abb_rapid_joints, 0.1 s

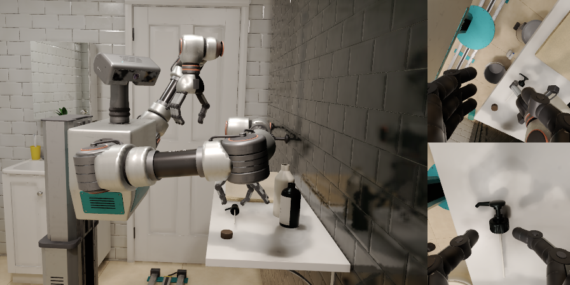R joints 98 16 -87 101 -81 94 -92, 425 -3 1059, 0 0 -100, 100 -4 0, 42, tips 0 -35 145, 23 101 130, 0 25 146, -23 101 130. L joints 153 26 -103 109 -32 90 104, 268 64 1313, 0 0 -100, 88 47 0, 56, tips 0 38 145, 23 -36 146, 0 -36 146, -23 -36 146. Torso joints 693. Base. Camera 381 -1129 1419, -3 99 -15, 100 3 3
T_ROB_R: MoveAbsJ [98.2,16.1,-86.7,101.0,-81.1,93.7,-92.3], vmax, fine, tool0;
T_ROB_R: g_MoveTo 42.2;
T_ROB_R: Set_thumb [0.0,-35.0,144.5];
T_ROB_R: Set_index [23.0,101.1,129.9];
T_ROB_R: Set_middle [0.0,24.9,145.6];
T_ROB_R: Set_ring [-23.0,101.1,129.9];
T_ROB_L: MoveAbsJ [153.1,25.7,-103.2,108.5,-31.8,90.4,103.9], vmax, fine, tool0;
T_ROB_L: g_MoveTo 56.5;
T_ROB_L: Set_thumb [0.0,38.4,144.9];
T_ROB_L: Set_index [23.0,-35.8,146.5];
T_ROB_L: Set_middle [0.0,-35.8,146.5];
T_ROB_L: Set_ring [-23.0,-35.8,146.5];
Set_torso [692.8];
Set_base [0.0,0.0,0.0];

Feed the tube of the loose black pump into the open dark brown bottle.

T_ROB_R: g_MoveTo 44.4;
T_ROB_R: Set_thumb [0.0,-31.2,144.8];
T_ROB_R: Set_index [23.0,102.9,128.8];
T_ROB_R: Set_middle [0.0,29.9,146.4];
T_ROB_R: Set_ring [-23.0,102.9,128.8];
T_ROB_L: g_MoveTo 56.7;
T_ROB_L: Set_thumb [0.0,38.0,144.9];
T_ROB_L: Set_index [23.0,-36.1,146.9];
T_ROB_L: Set_middle [0.0,-36.1,146.9];
T_ROB_L: Set_ring [-23.0,-36.1,146.9];
Set_base [0.0,0.2,0.0];
